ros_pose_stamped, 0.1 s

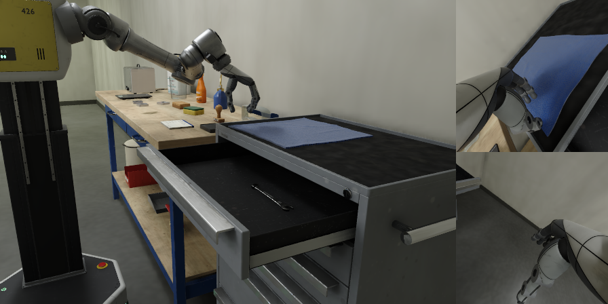R 479 -201 361, 0 0 -100, 100 0 0, 104, tips 9 -10 133, 25 112 135, 7 113 135, -11 113 131. L 425 636 174, -1 0 -100, -38 -93 1, 40, tips 14 -23 134, 25 -79 135, 6 -78 135, -11 -79 131. Camera 1473 69 361, -86 43 -27, 44 90 0
right_pose: {position: {x: 0.4789, y: -0.2012, z: 0.3614}, orientation: {x: -0.707, y: -0.707, z: 0.001, w: 0.000}}
right_gripper: {position: 0.1037}
right_thumb: {thumb_x: 0.0088, thumb_y: -0.0100, thumb_z: 0.1331}
right_index: {index_x: 0.0249, index_y: 0.1122, index_z: 0.1349}
right_middle: {middle_x: 0.0065, middle_y: 0.1127, middle_z: 0.1353}
right_ring: {ring_x: -0.0114, ring_y: 0.1131, ring_z: 0.1313}
left_pose: {position: {x: 0.4252, y: 0.6362, z: 0.1743}, orientation: {x: 0.981, y: -0.192, z: -0.005, w: 0.002}}
left_gripper: {position: 0.0399}
left_thumb: {thumb_x: 0.0140, thumb_y: -0.0226, thumb_z: 0.1343}
left_index: {index_x: 0.0253, index_y: -0.0789, index_z: 0.1354}
left_middle: {middle_x: 0.0065, middle_y: -0.0785, middle_z: 0.1354}
left_ring: {ring_x: -0.0112, ring_y: -0.0790, ring_z: 0.1313}

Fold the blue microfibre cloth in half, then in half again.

right_pose: {position: {x: 0.4790, y: -0.2011, z: 0.3614}, orientation: {x: -0.707, y: -0.707, z: 0.001, w: 0.000}}
left_pose: {position: {x: 0.4267, y: 0.6364, z: 0.1464}, orientation: {x: 0.981, y: -0.193, z: -0.001, w: 0.003}}
left_gripper: {position: 0.0403}
left_thumb: {thumb_x: 0.0138, thumb_y: -0.0224, thumb_z: 0.1343}
left_index: {index_x: 0.0253, index_y: -0.0790, index_z: 0.1353}
left_ring: {ring_x: -0.0112, ring_y: -0.0789, ring_z: 0.1313}
